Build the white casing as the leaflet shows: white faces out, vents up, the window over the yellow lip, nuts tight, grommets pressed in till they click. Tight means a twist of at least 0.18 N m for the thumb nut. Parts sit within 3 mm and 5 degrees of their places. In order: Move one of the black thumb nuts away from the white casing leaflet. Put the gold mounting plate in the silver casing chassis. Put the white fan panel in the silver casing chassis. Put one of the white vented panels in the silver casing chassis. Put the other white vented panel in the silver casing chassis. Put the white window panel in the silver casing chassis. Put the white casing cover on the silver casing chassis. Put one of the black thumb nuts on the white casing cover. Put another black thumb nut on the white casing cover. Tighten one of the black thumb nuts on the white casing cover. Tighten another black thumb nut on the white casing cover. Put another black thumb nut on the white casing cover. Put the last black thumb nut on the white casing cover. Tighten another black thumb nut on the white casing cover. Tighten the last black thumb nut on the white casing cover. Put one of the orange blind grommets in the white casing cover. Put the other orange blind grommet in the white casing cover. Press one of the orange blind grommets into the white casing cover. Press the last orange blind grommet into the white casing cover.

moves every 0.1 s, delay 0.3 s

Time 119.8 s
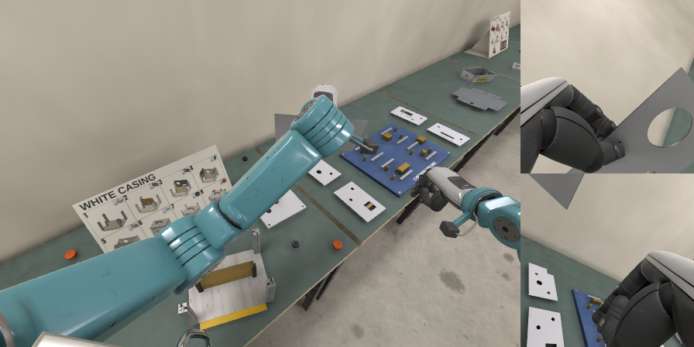C546 R597613339496592538498462592000t521544581i517547624m506544575e610592229 L534576365509585552484552416000t516461624i521449626m504448625e468587287 E508546

B512487481
B506493490
hold
hold
hold
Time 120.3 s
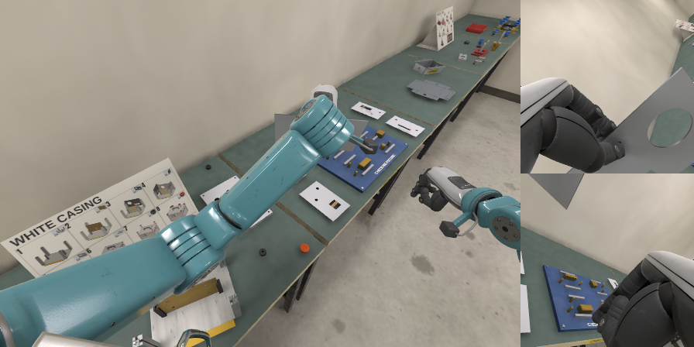C546 R597613339496592538498462592000t521544581i517547624m506544575e612592229 L534576365509585552484552416000t516461624i521449626m504448625e470587289 E508546

hold
hold
hold
hold
hold
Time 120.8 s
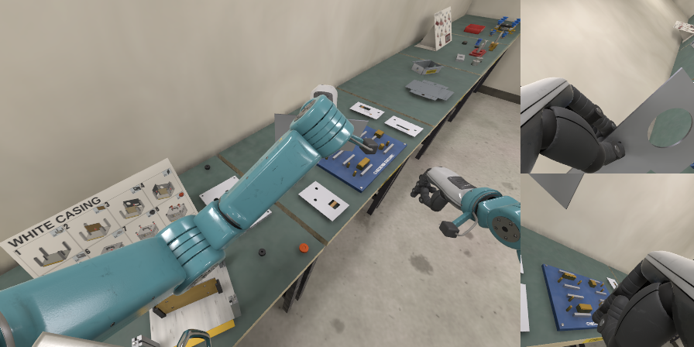C546 R597613339496592538498462592000t521544581i517547624m506544575e613592229 L534576365510585552484553416000t516461624i521449626m504448625e471587290 E508546

hold
hold
E508508
E527528
E549551
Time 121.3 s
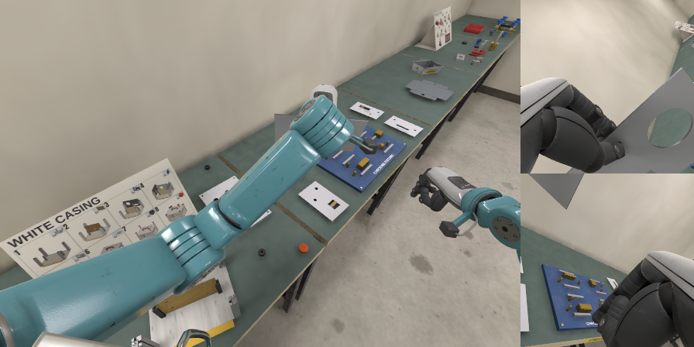C546 R597613339496592538498462592000t521544581i517547624m506544575e613592229 L534576365510585552484553416000t516461624i521449626m504448625e471587290 E508546

E559561
E548549
hold
hold
hold
